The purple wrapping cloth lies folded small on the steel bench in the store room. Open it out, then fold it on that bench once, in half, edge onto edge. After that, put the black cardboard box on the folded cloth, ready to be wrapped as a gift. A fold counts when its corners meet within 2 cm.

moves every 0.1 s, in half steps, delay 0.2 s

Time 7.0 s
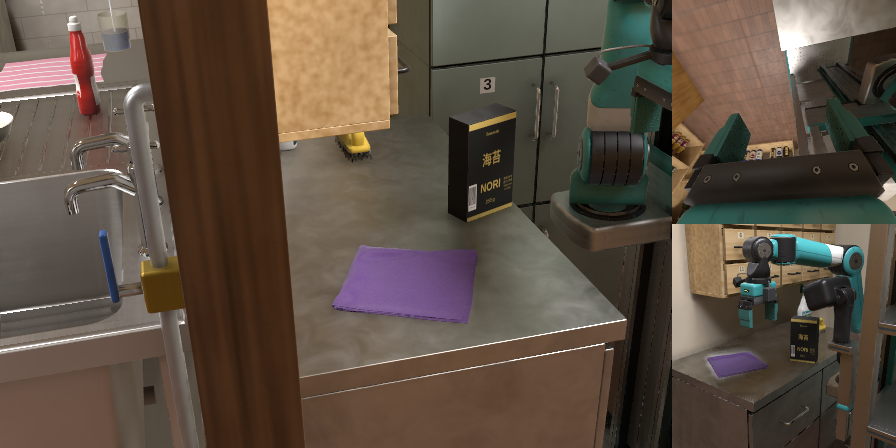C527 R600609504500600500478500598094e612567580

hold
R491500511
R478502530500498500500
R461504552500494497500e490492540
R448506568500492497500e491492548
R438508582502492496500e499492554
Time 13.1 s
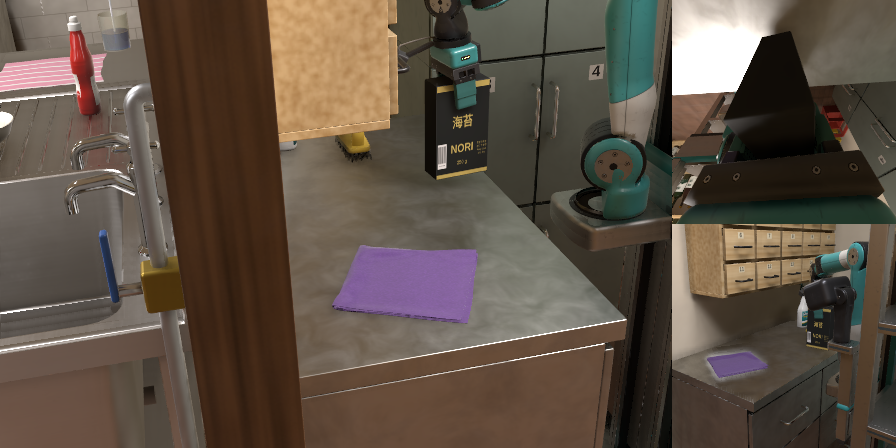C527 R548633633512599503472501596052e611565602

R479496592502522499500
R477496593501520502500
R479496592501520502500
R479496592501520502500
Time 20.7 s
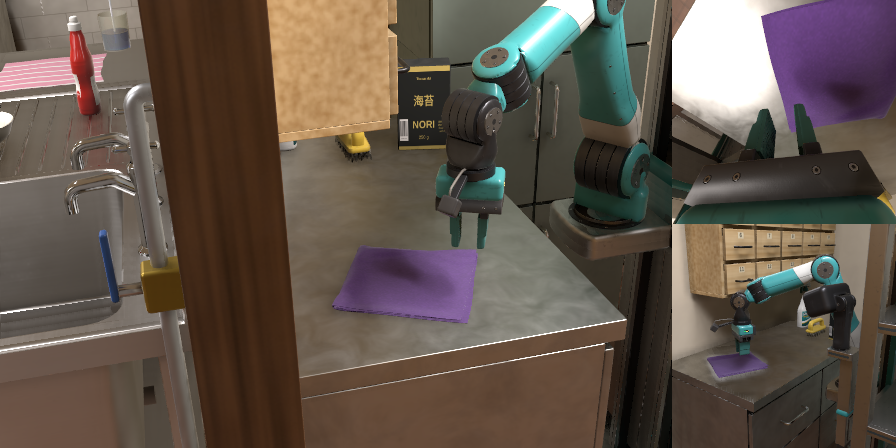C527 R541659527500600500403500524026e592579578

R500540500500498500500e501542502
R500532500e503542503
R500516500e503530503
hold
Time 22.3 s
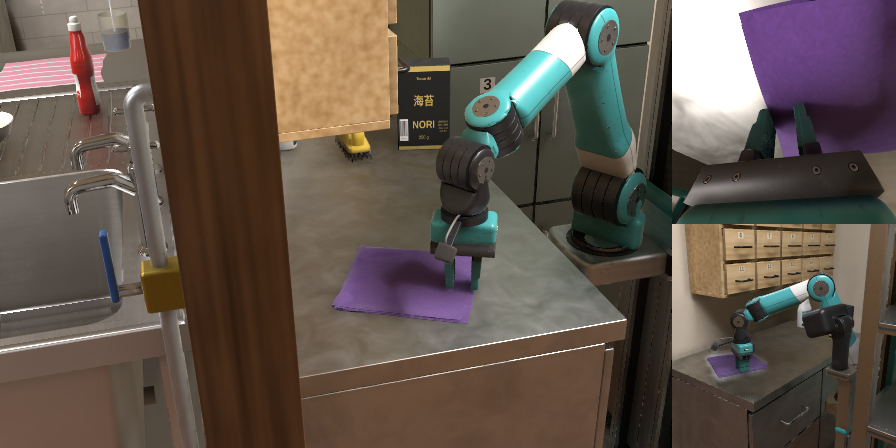C527 R539673528500600500402500520026e590591577

hold
R499504498
R499506498
R500508500
R500508500
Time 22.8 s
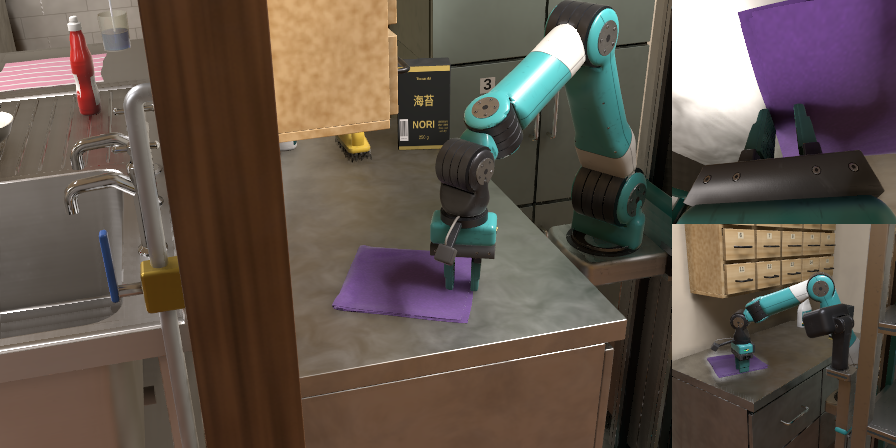C527 R539674527500600500402500520026e590591576

R500500500
hold
hold
hold
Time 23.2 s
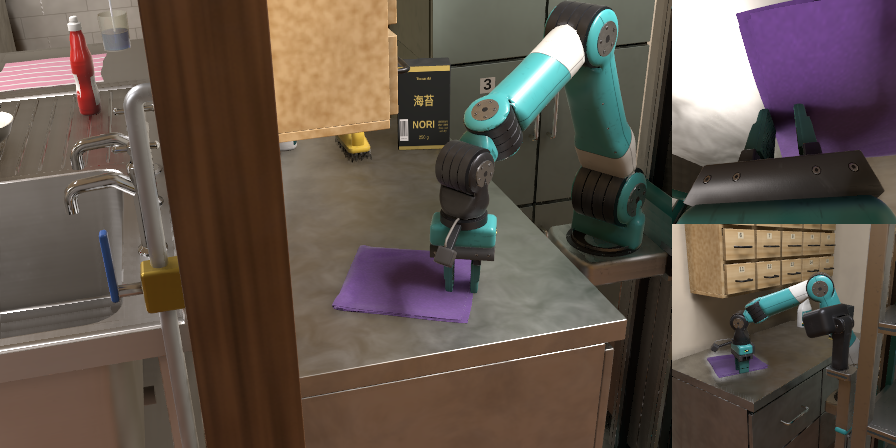C527 R539674527500600500402500520026e590591576

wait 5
R503502497500508500500
R506502495500520500500
R508502493500528500500
R508502493500532500500
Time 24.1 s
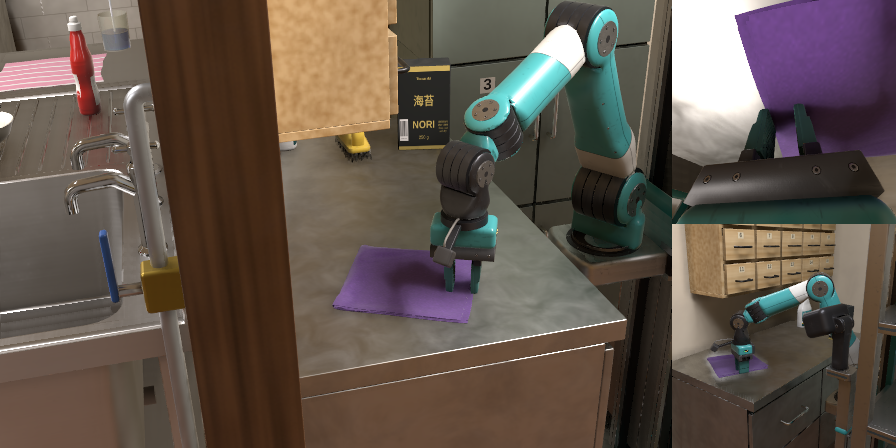C527 R539674527500600500404500529026e590591576

R508502493500532500500
R509502492502532499500
R509502492502532499500
R508502493500532500500
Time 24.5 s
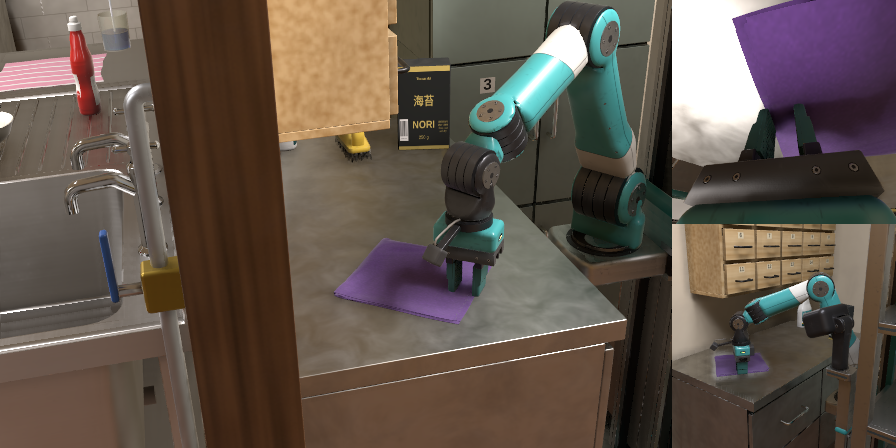C527 R541674525500600500413500548026e591591576

R508502493500532500500
R509502492500532500500
R509502492499532498500
R509502492499532498500
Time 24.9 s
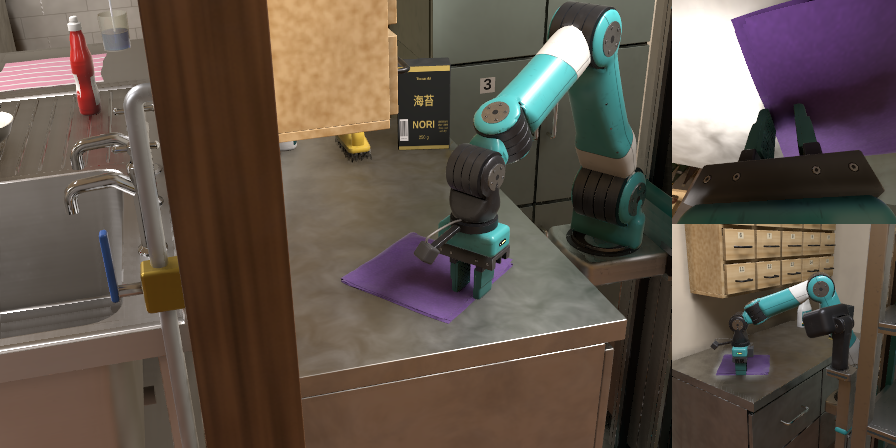C527 R543674524500600501428499570026e591591575

R509502492500532500500
R509502492500532500500
R508502493500532500500
R508502493500532500500
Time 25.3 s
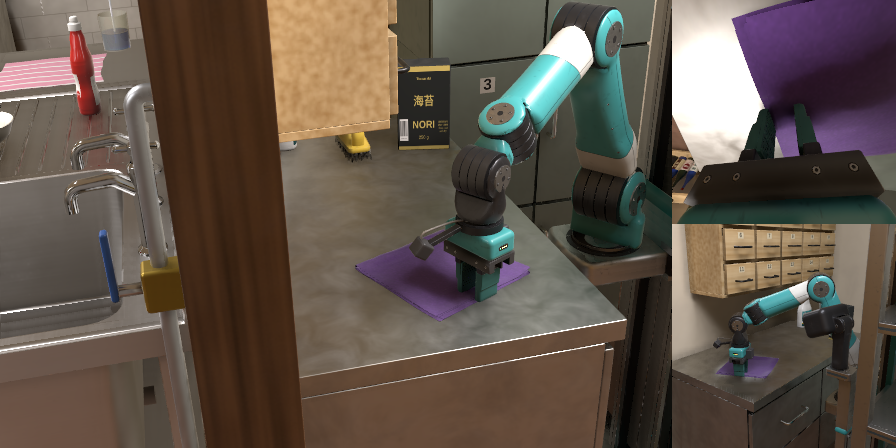C527 R544674522500600500444500583026e592591575

R509502492500534500500
R509502492499532498500
R509502492499530498500
R508502493500526500500
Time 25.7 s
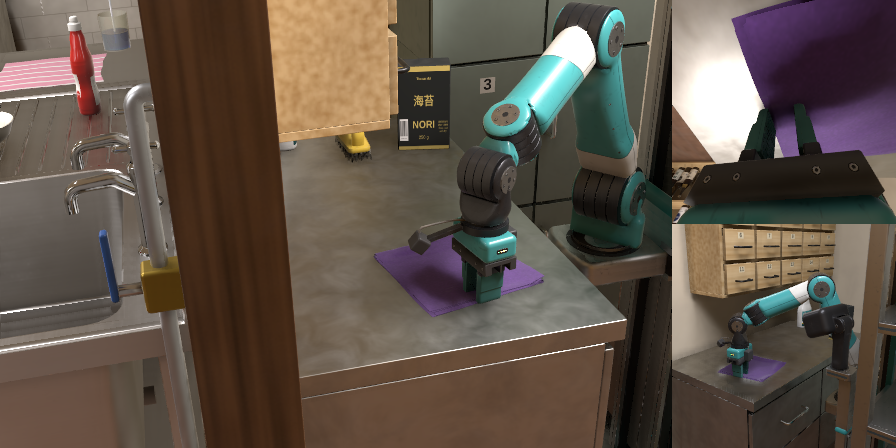C527 R546674521500600500466500594026e592591574

R505502496500516500500
hold
hold
hold
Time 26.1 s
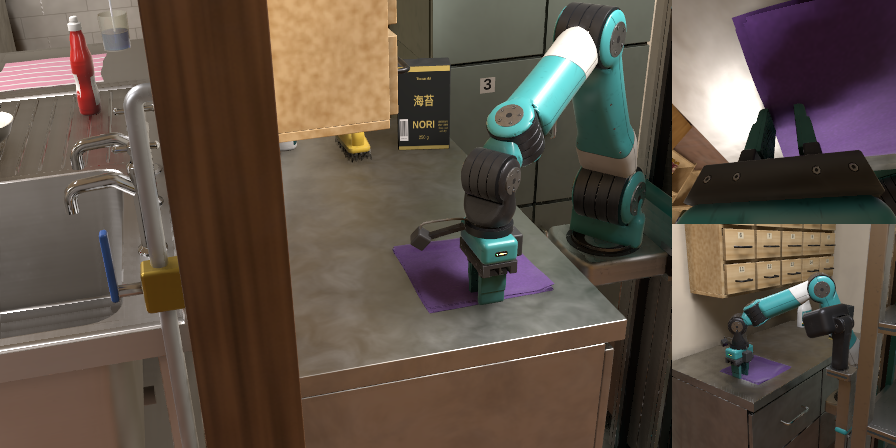C527 R547674520500600500478500597026e593591574

hold
R500500500500500500500
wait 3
R500500500500500500490
R500500503
R498500507500500500490
R498500510500500500492
R498500510500500500492
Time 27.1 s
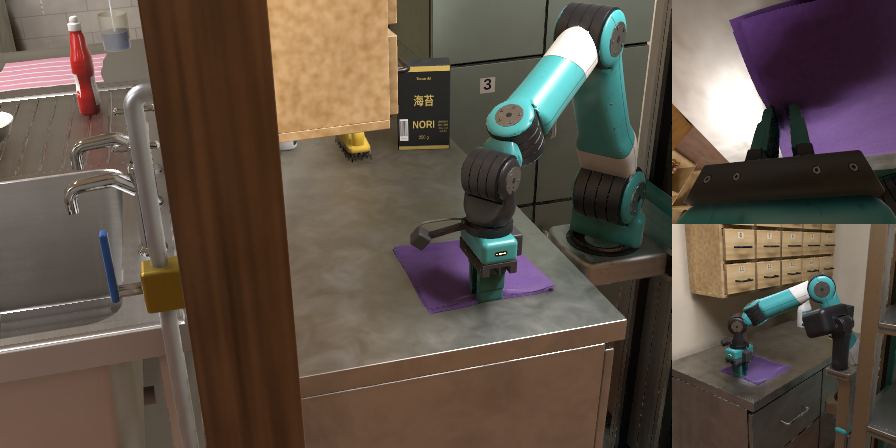C527 R547674521500600500478500597015e593591574

R498502510
R498502510500500500495
hold
hold
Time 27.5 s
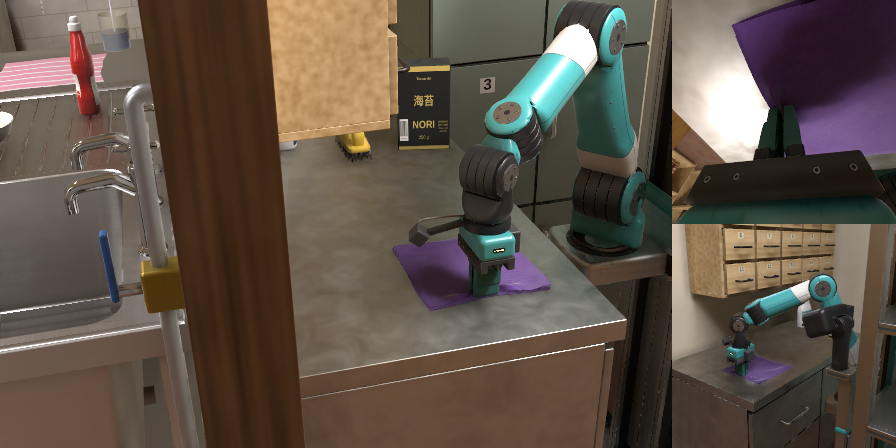C527 R546673522500600500478500597003e593590576

hold
hold
R500486506
R499466511
R496446517
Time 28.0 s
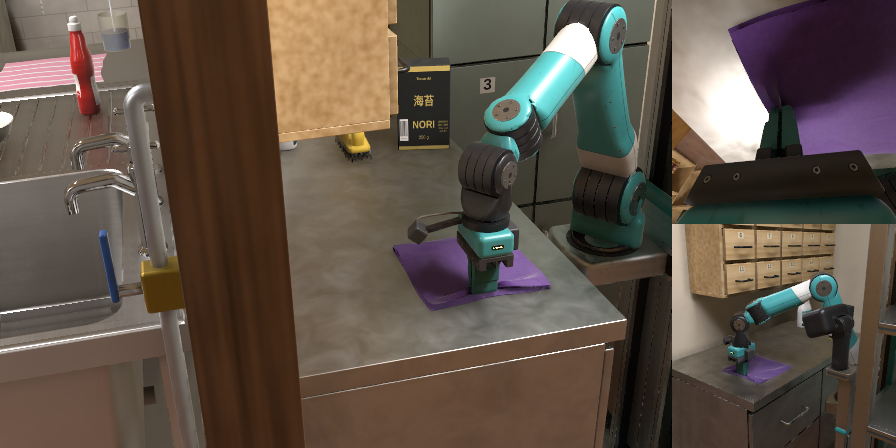C527 R546672523500600500478500597002e594590576

R496436520
R496442517
R498458513
R498478507
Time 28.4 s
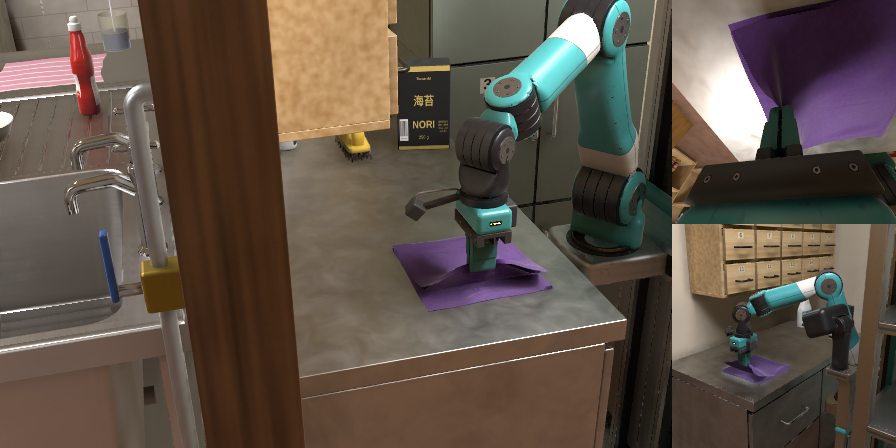C527 R545660527500600500478500597002e597588581

hold
hold
hold
hold
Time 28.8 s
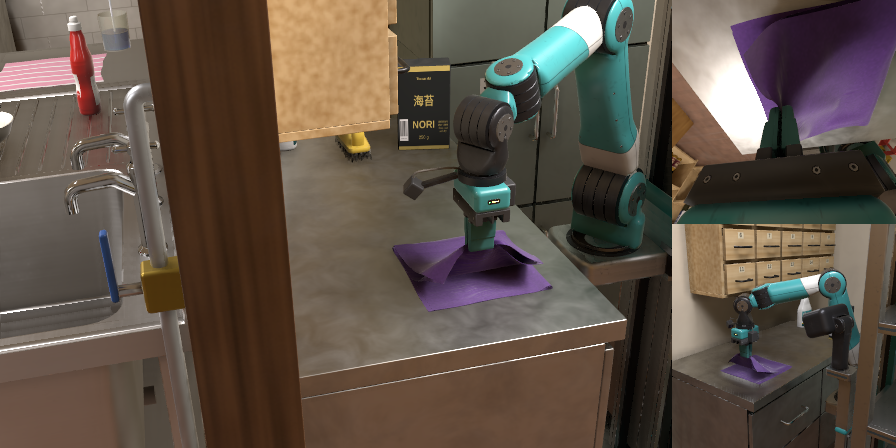C527 R545657528500600500478500597002e598587582

hold
hold
hold
R496486514493500504500
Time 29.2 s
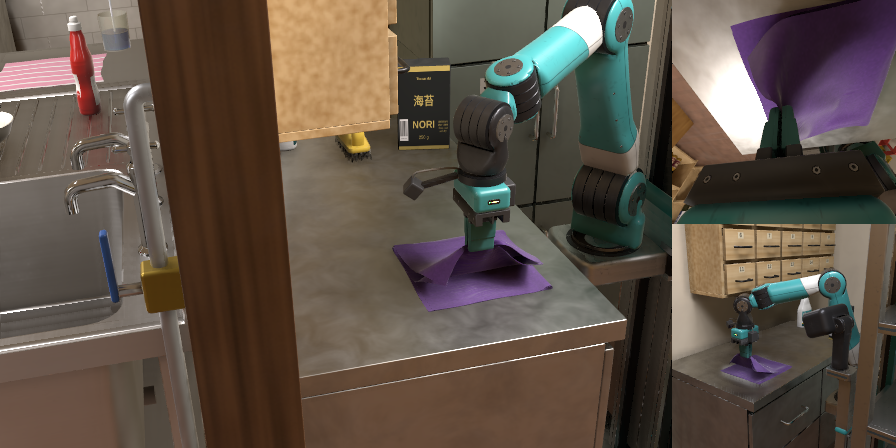C527 R545657528500600500478500597002e597587582

R493470529485500507500
R489454546476498512500
R487446556472496513500
R487440564469496516500
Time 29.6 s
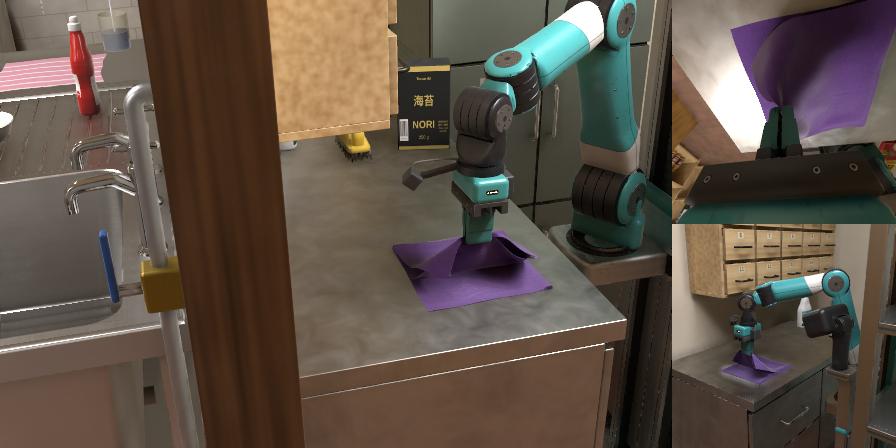C527 R544653532496600493477506597002e602585589

R485444566469498516500
R484448574472498511500
R484452582477496504500
R480462588480496501500
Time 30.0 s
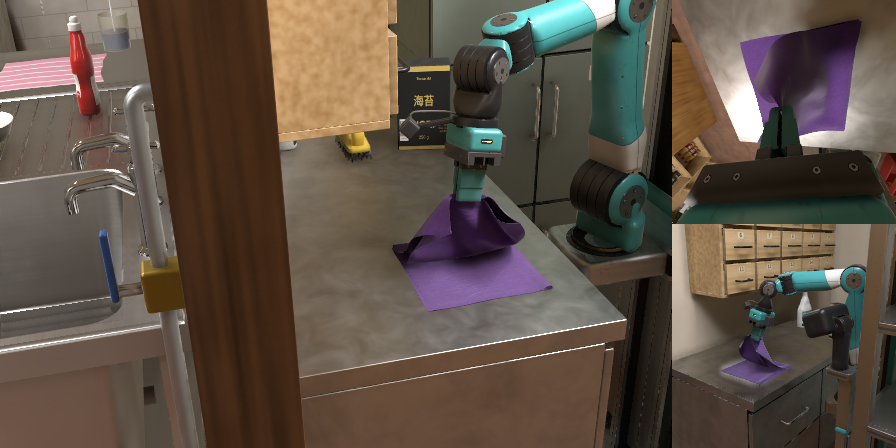C527 R540640548485594468473527592002e614583600

R479474592482496500500
R479496592482496494500
R479514589484494490500
R479528589484494490500
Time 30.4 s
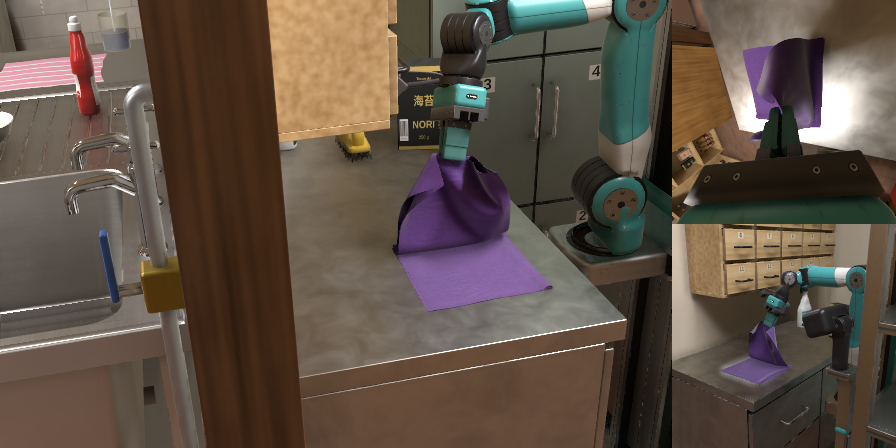C527 R537634567486588455470540587002e614583601

R479540589484496490500
R481554585484496487500
R481562577486496483500
R484566567486496480500
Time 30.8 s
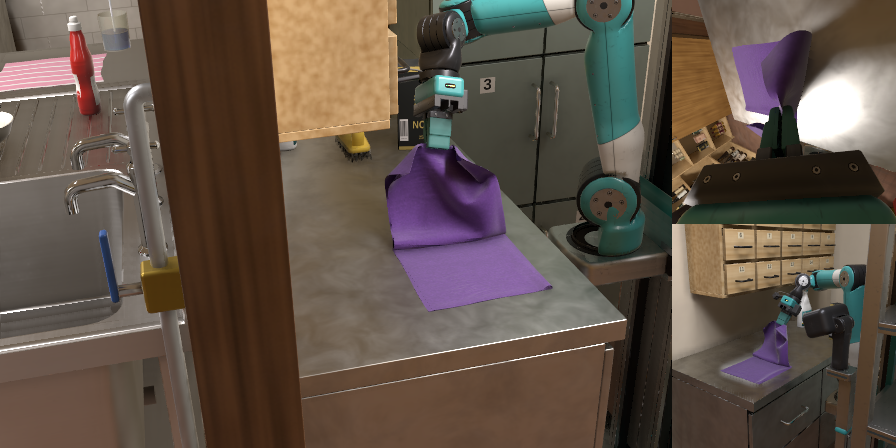C527 R533640583492583445470551581002e601585607

R487564559487498482500
R488562547493498485500
R492556536500500487500
R495552528502500487500
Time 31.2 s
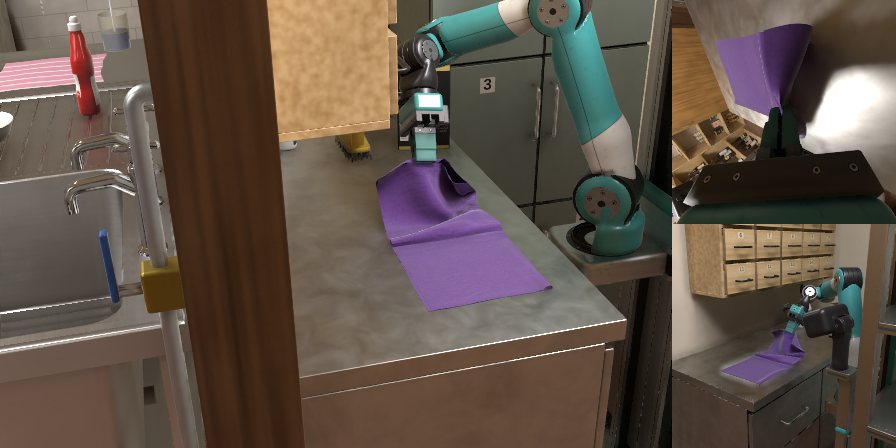C527 R530654597504577437476562574002e586590618

R495554525501500489500
R494552524501500489500
R495548525501500489500
R493534529
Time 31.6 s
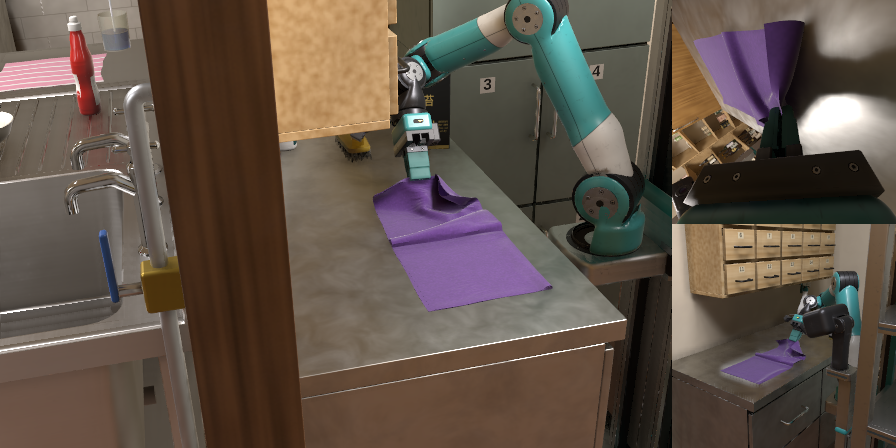C527 R528666604512577437482564575002e580594622

R493516529
R496506520
R498502507
hold
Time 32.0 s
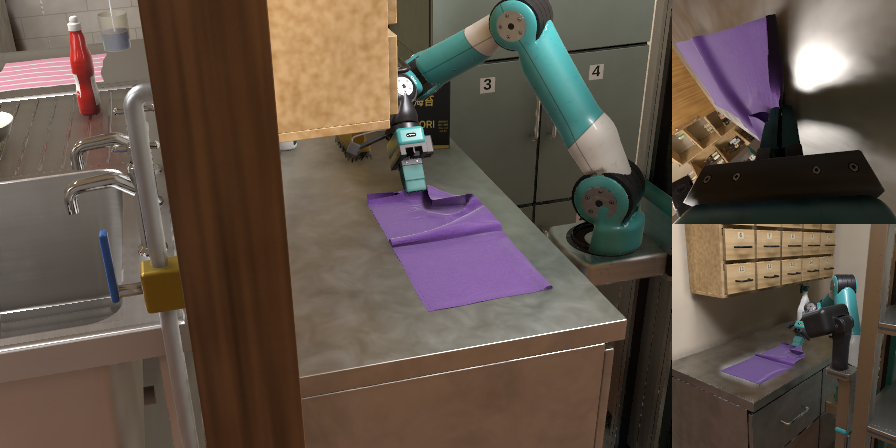C527 R527671609514577437483564575002e576597626

hold
hold
R495500512503500500500
R492500525507500502500
R491500529508500503500
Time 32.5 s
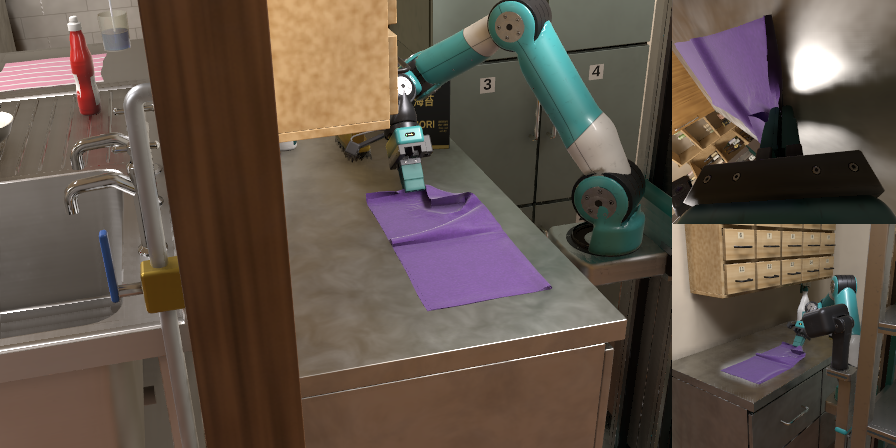C527 R527671610514577438483564575002e576597627

R491498526510502505500
R495498515
R500498506501500502500
hold
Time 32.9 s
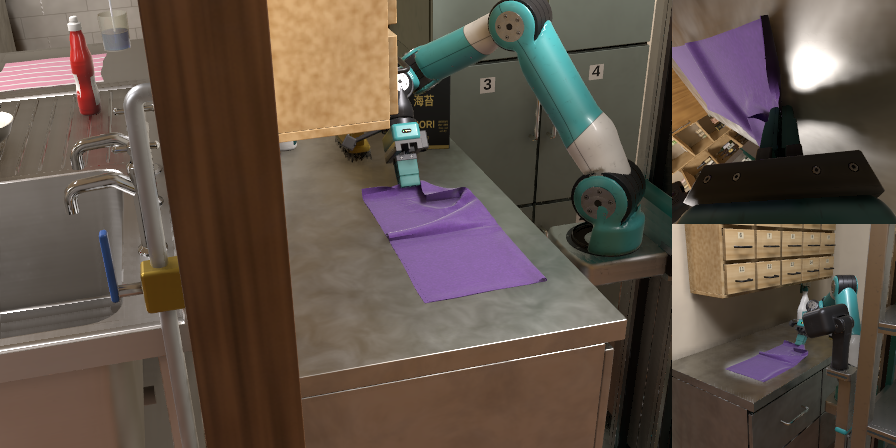C527 R525671616511581442482559579002e577597627

hold
R500496494500500500512
R501492492500500500518
R502492493
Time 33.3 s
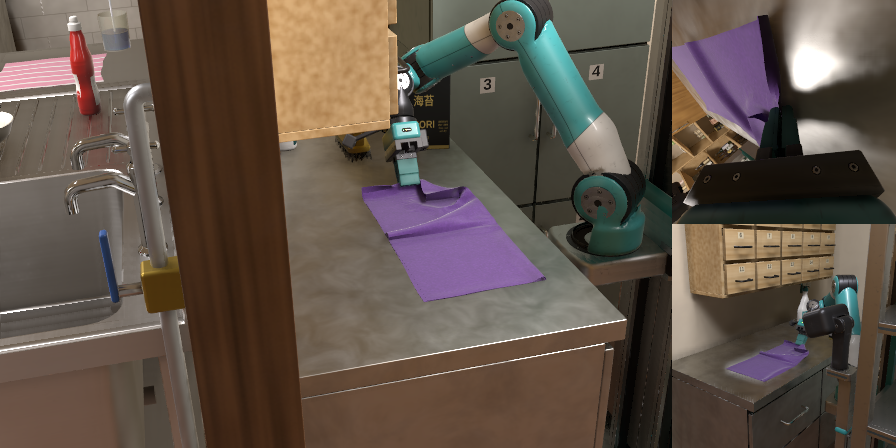C527 R525671615511581442482559579017e577597627

R500494500
R496492517507500502500
R492490533513500502500
R493480532520500504500
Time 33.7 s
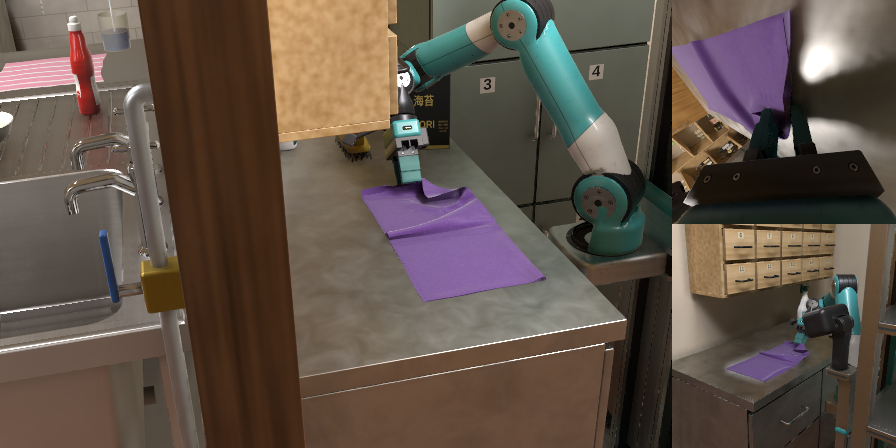C527 R525669616511582444482557580020e578596626

R496472520525500505500
R500460503531500505500
R502456493535500507500
R510458478538500507500
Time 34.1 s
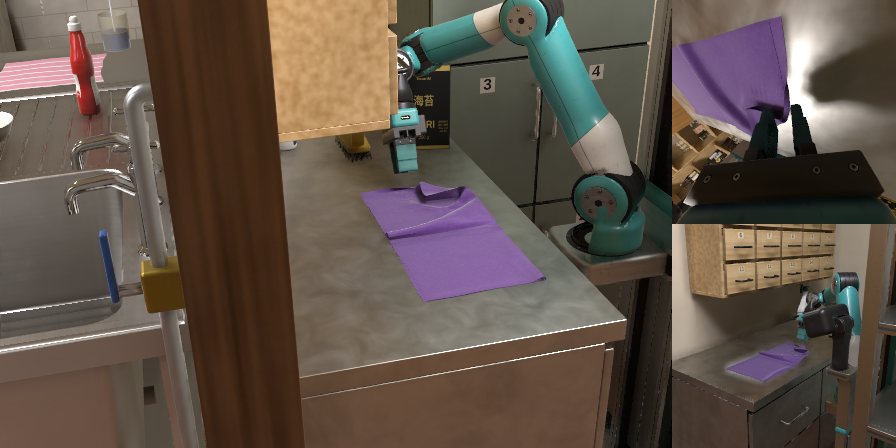C527 R524662620508592461480539590020e583592621

R517464464538500507500
R523472454536500508500
R526476451535500507500
R523482459529500507500
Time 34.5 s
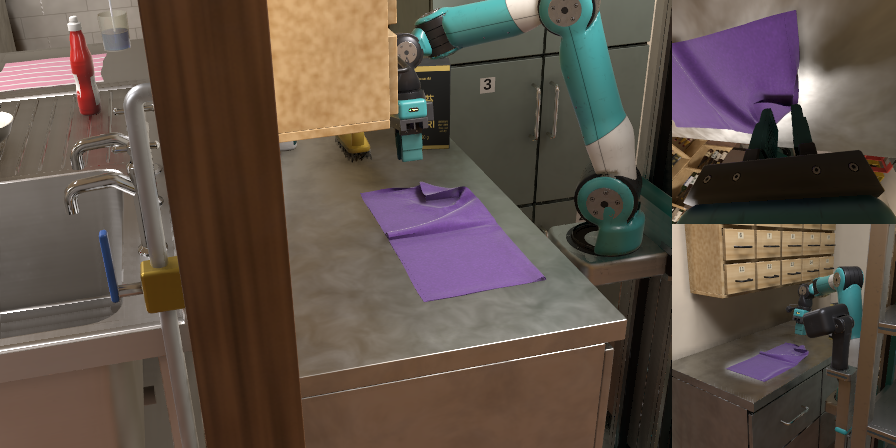C527 R527656614503599484478517596020e598585607

R516486470521500503500
R508492485511500501500
hold
hold
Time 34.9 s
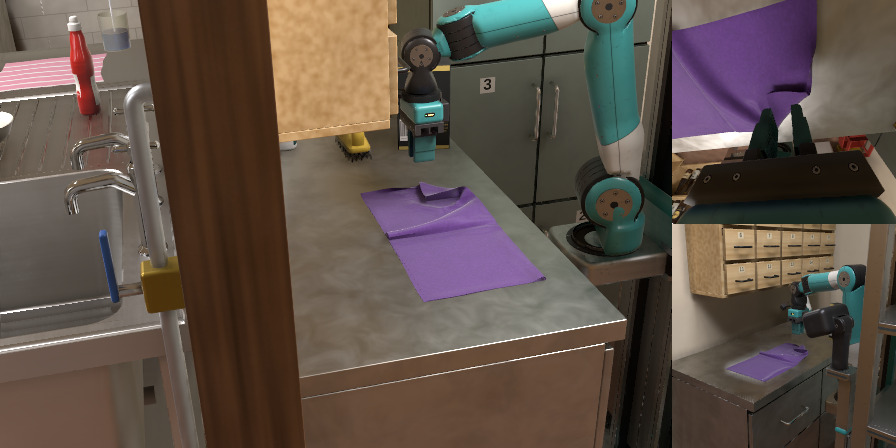C527 R531653607500600500478500598020e606584602

R500504500500508500500
R502508496500518500503
R503514495500526500500
R505516493500530500500
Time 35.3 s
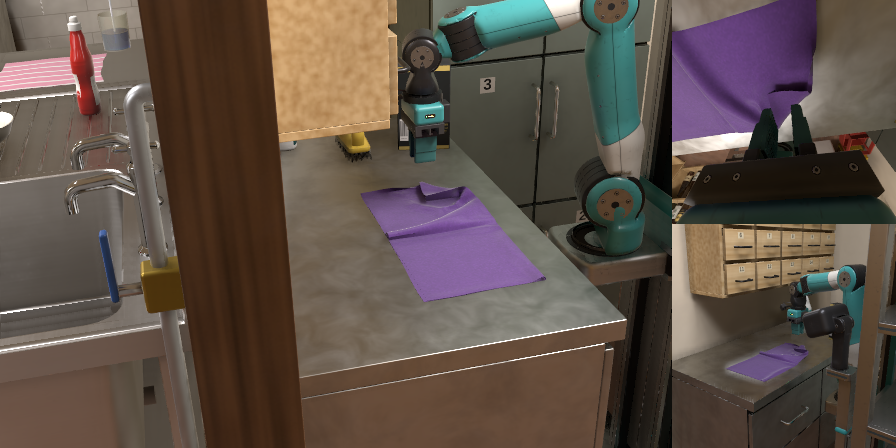C527 R531654607500600500486500599023e606584602

R503518492500534500500
R503518492501534502500
R503520492500534500500
R505518490500534500503
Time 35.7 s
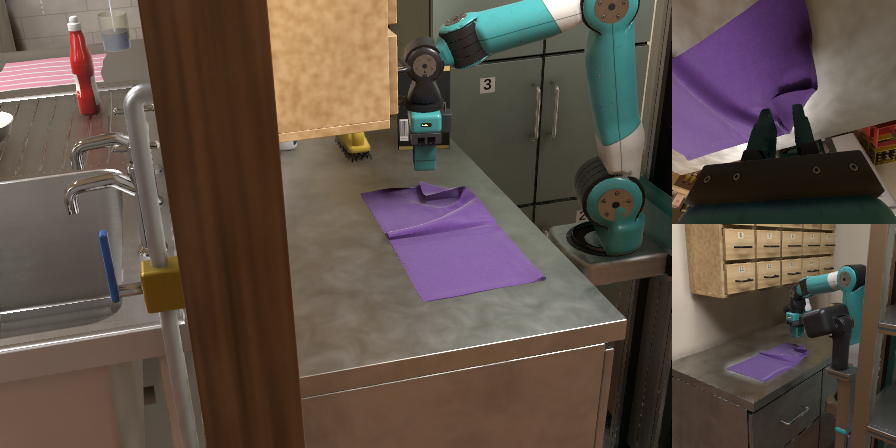C527 R532658605500600500511500599023e606584601

R503518492500534500500
R505518493500534500500
R503518492500534500500
R503518492500534500500
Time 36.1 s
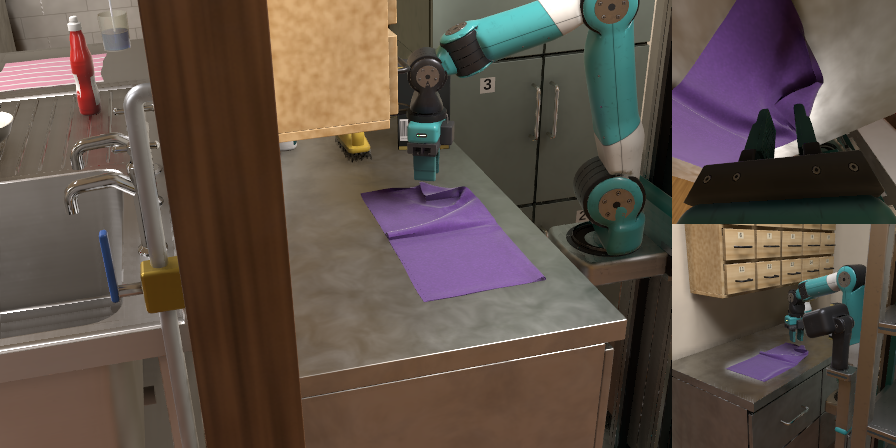C527 R533662603500600500536500593026e605584601

R503518495500528500500
R503518495500522500503
R502522496498512501500
R502526499
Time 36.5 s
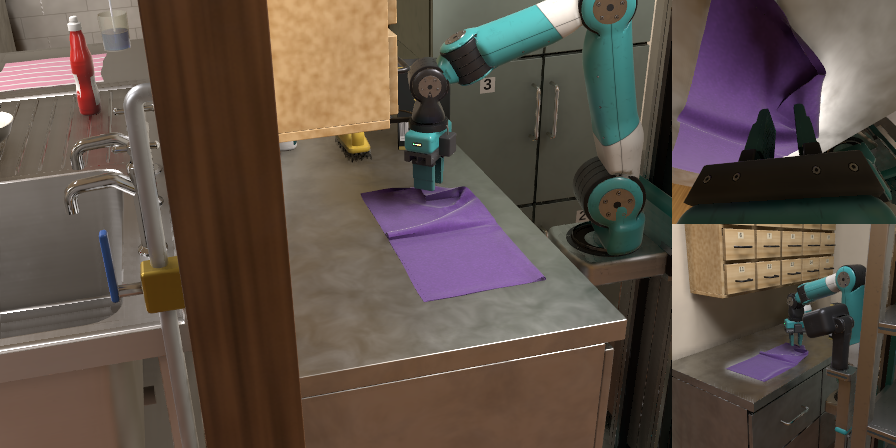C527 R533666602500600500552500585029e604584601

R501528502
R500526500
R500516500
R500506500
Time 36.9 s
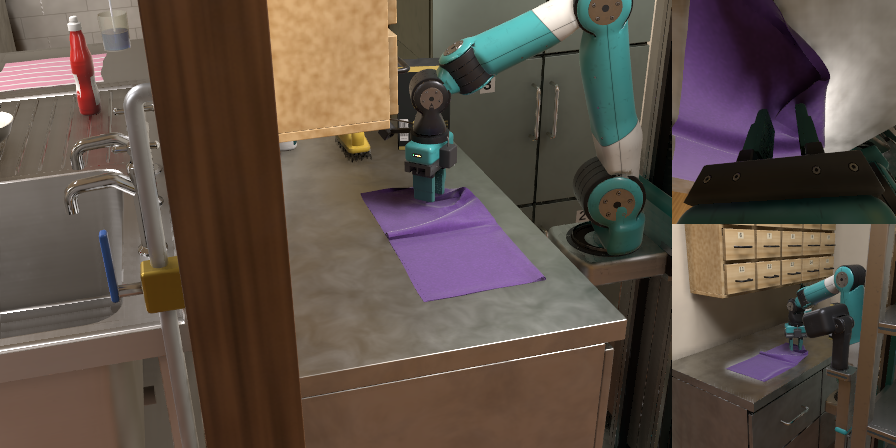C527 R533671602500600500554500584029e602584601

hold
hold
hold
R503500503500500500490
R504500507500500500481
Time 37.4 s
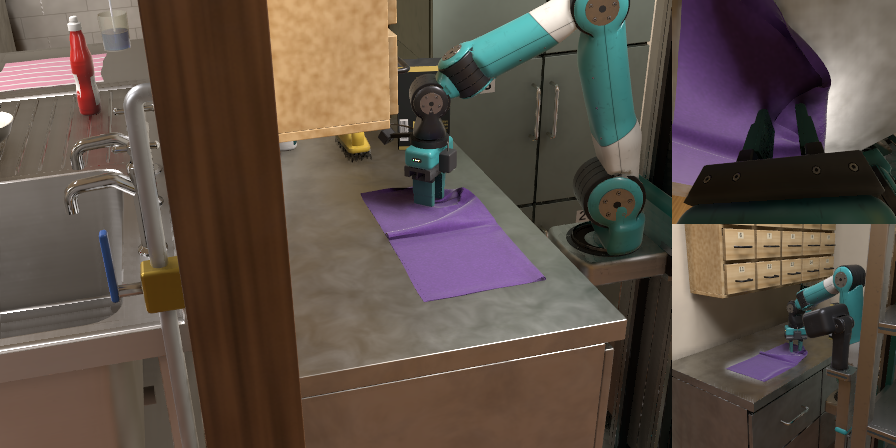C527 R533672602500600500554500584029e602584601

R505500509
R507500508502500499495
R507498508502500499495
R505498509
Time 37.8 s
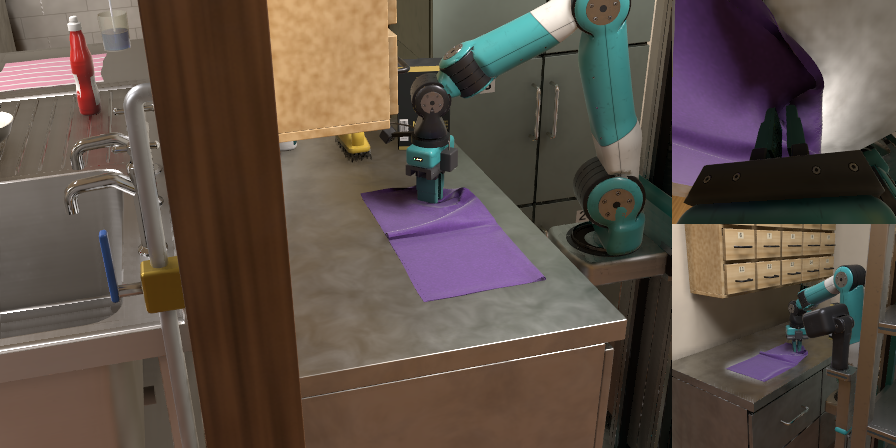C527 R535672604500600500554500584000e603584601

hold
R501498502
hold
hold
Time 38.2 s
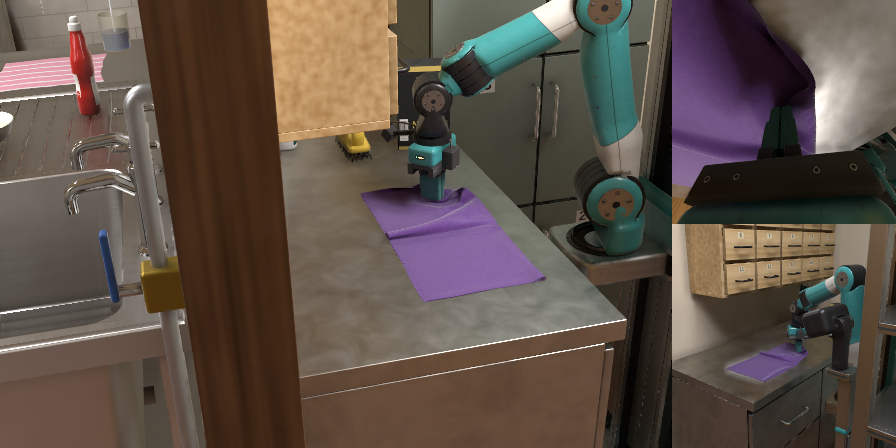C527 R535672605500600500554500584000e603584601

hold
R497500497498500501511
R496500493498500501521
R495498491
R495498491500500500511
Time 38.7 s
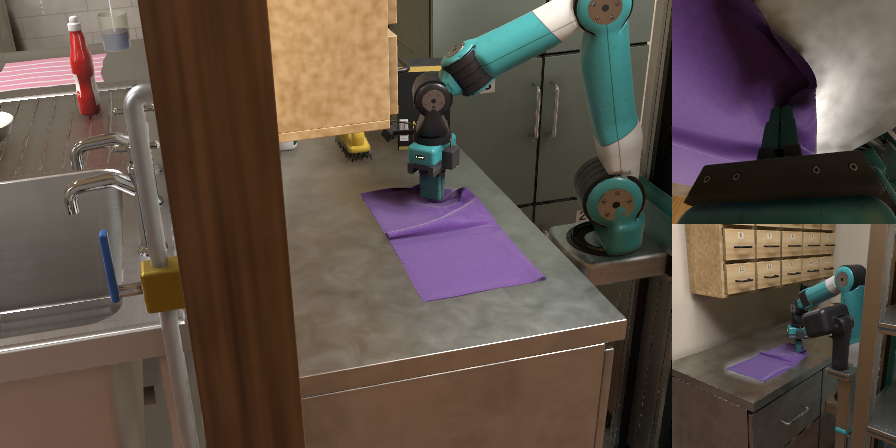C527 R535672604500600500554500584021e603584601

R495498491
R495500491
hold
R499504498
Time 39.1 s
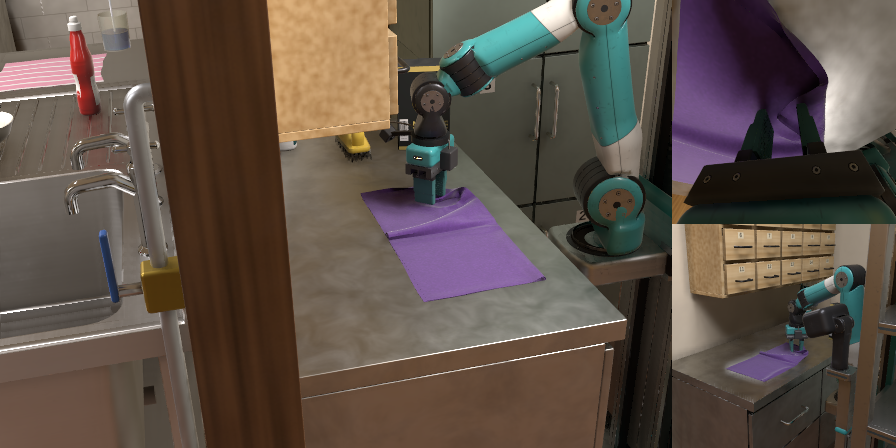C527 R534672602500600500554500584032e602584601

R500508500
R500510500
hold
R500502500
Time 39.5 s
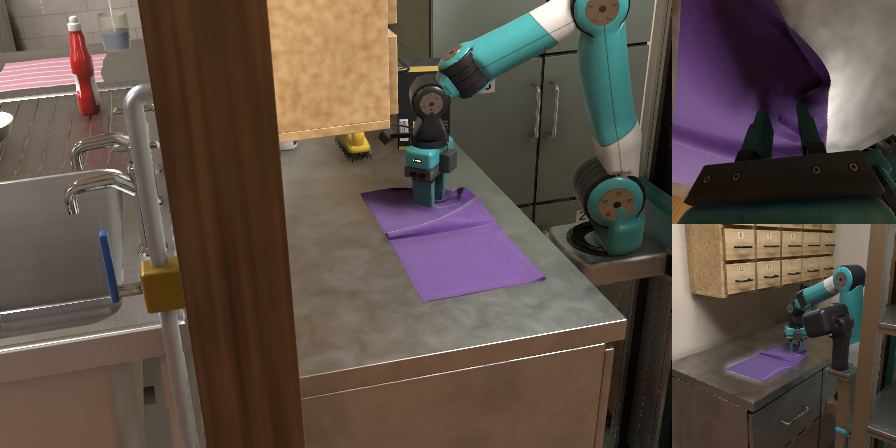C527 R533673602500600500554500584032e601584601

hold
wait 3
R504500505500500500490
R507500508500500500490
R506500510500500500490
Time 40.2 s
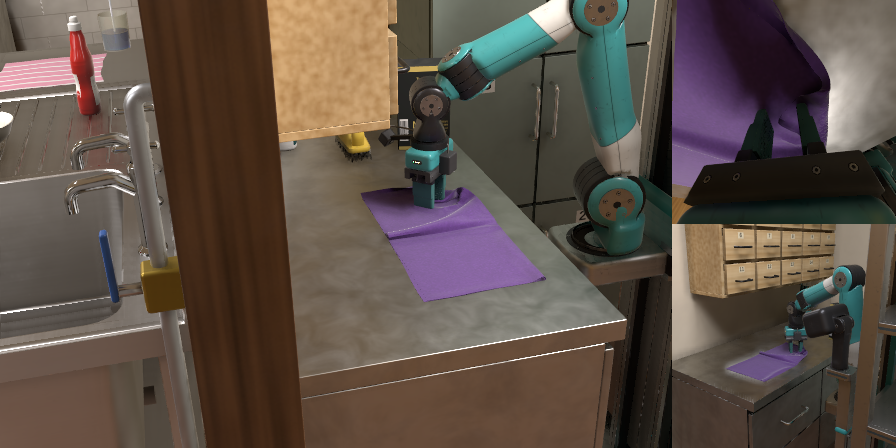C527 R534673602500600500554500584023e601584601

R505500509500498500490
R506500510500498500493
R507500508500500500494
R505498506
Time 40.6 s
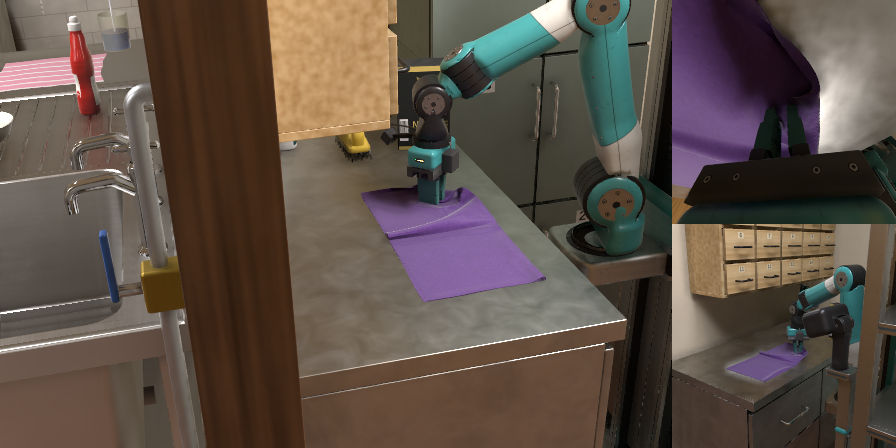C527 R535673605500600500553501585002e603584601

R501498502500500500495
hold
hold
hold
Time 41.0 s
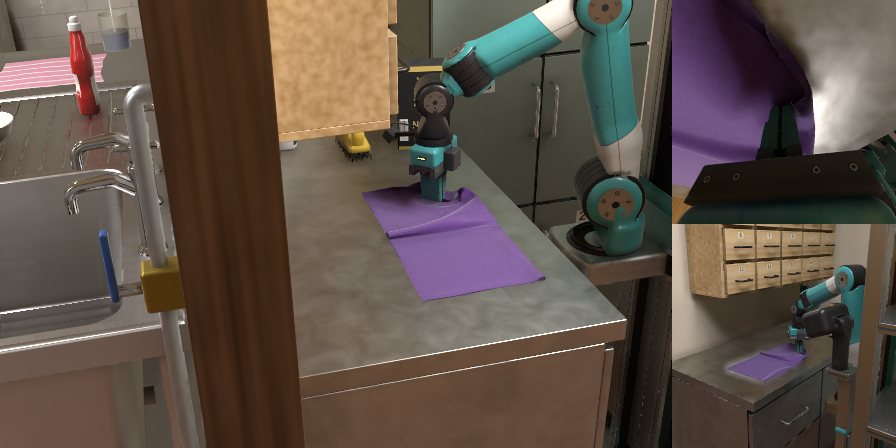C527 R535673605500600500553501585002e603584602

R503490503494500505500
R505480509485500510500
R510472515478500514500
R513468521472500516500
R516468525469500519500
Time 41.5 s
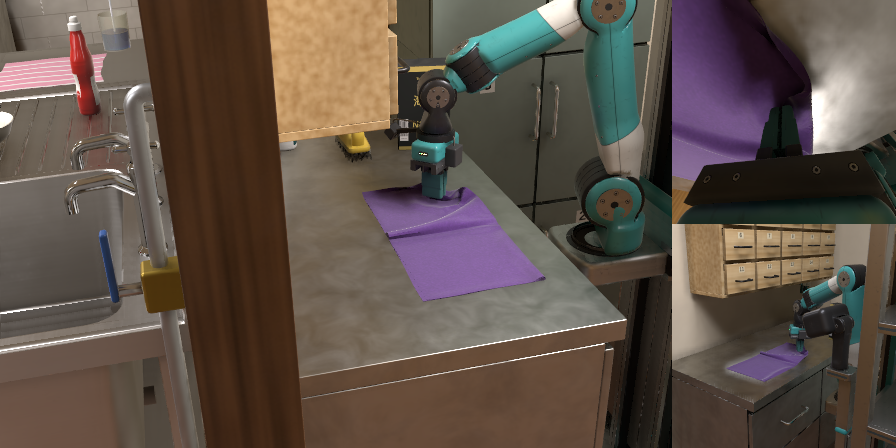C527 R536670606495600492553509584002e608584602

R520474530469500519500
R523484533469500519500
R524494534469500519500
R524506534469500519500
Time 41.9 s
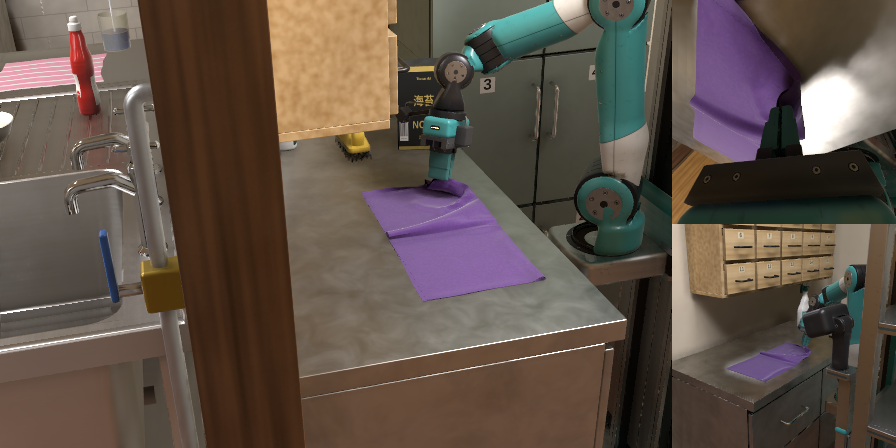C527 R540664612481594471550534580002e613583603

R522514531469500519500
R516524525475500516500
R515530524481500511500
R515526524490500506500
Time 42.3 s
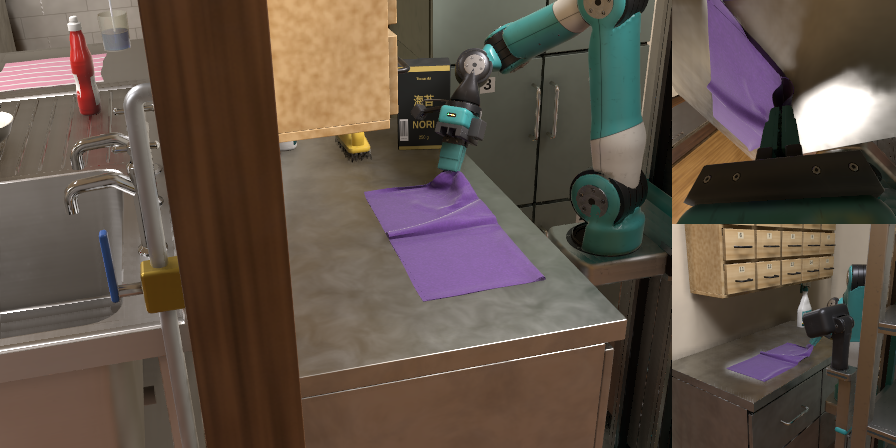C527 R545667620468580450543560568002e608584610

R516518525
R512510516
hold
hold
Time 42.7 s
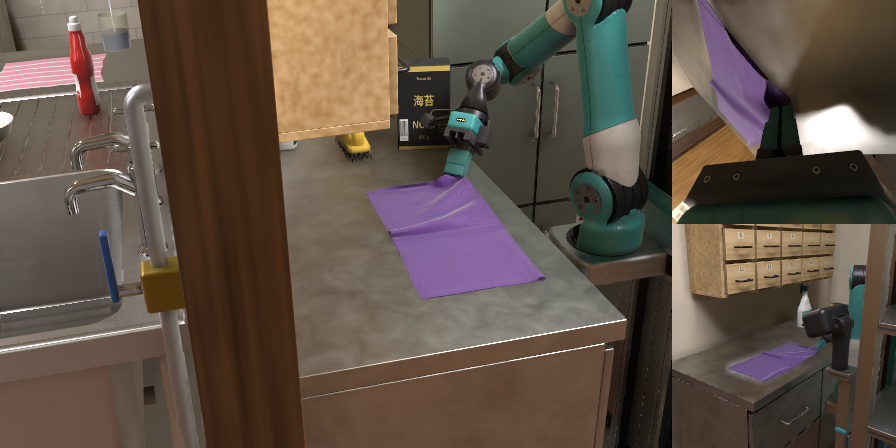C527 R548671624465577446541564565002e606585616

hold
hold
R497496497500500500512
R495492494500500500518
R498490494
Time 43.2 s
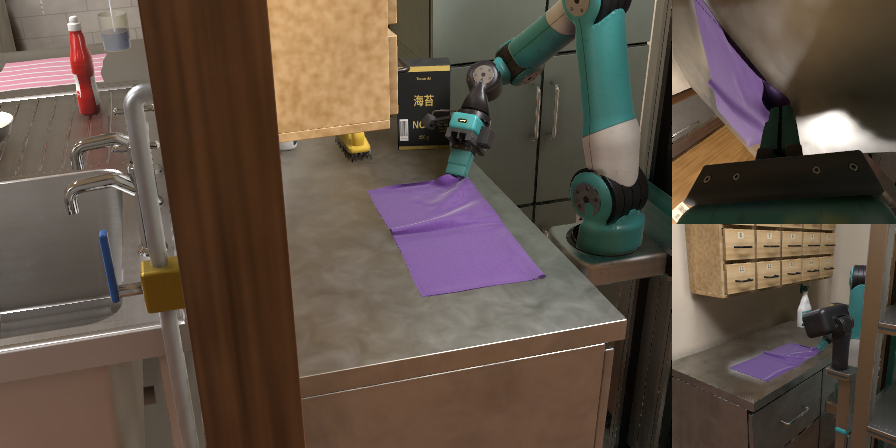C527 R548671624466577446541564565004e606585615

R500492500
R510492515503500497500
R518492530510500494500
R516488525516496491500
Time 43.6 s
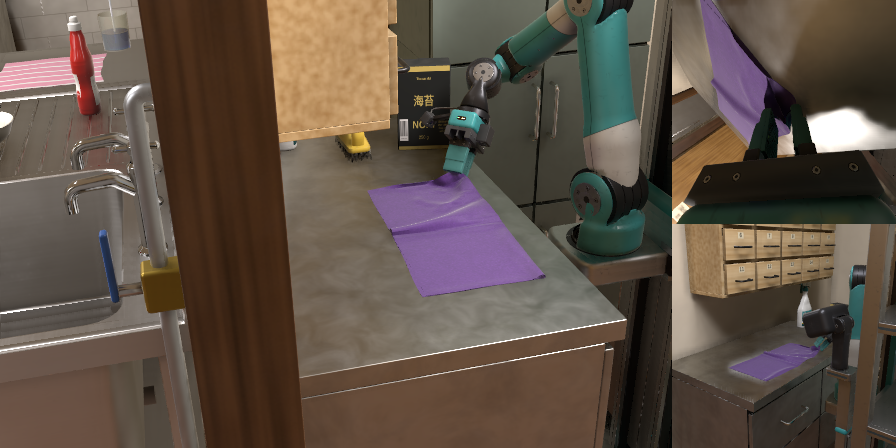C527 R548669624466577446541563565020e607585614

R510484515519492492505
R504478505525488492500
R500472500531486490503
R496472493532484488500
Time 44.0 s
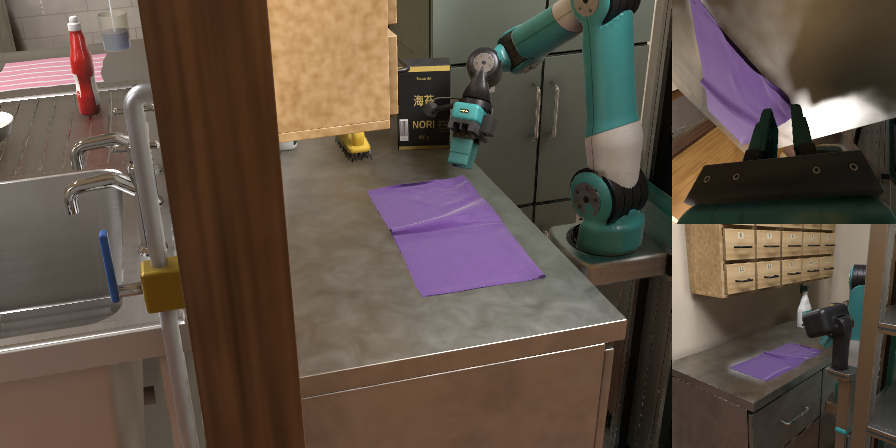C527 R551666629472585455542553574025e610584608

R494474484531482490512
R489480462526478493500
R482484442522474495512
R476490426522472495500
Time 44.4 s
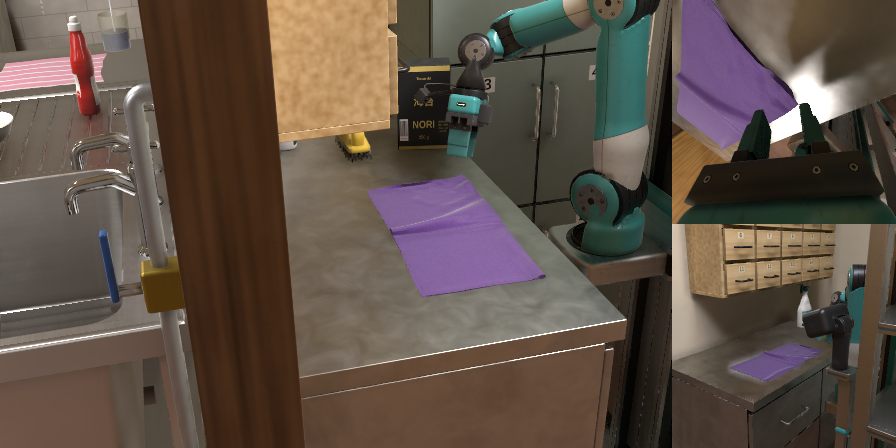C527 R550660626484595473535531588040e616583600

R474494417520470496512
R474498411520470496500
R474502411519470494513
R476508407515472495500
